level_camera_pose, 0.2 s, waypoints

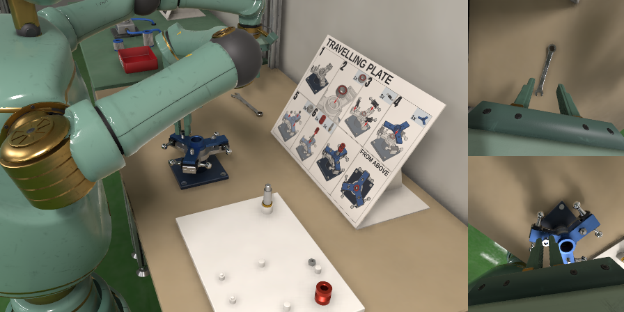R -123 548 932, 0 100 0, 99 0 -17, 12. L 44 546 1246, 0 100 -1, -86 0 -52, 44. Base. Camera 640, 0 56 83, 100 0 0
R469637483500600500599500483012 L511637562500600499414500448044 B500500500

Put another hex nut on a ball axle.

R469637483500600500599500483009
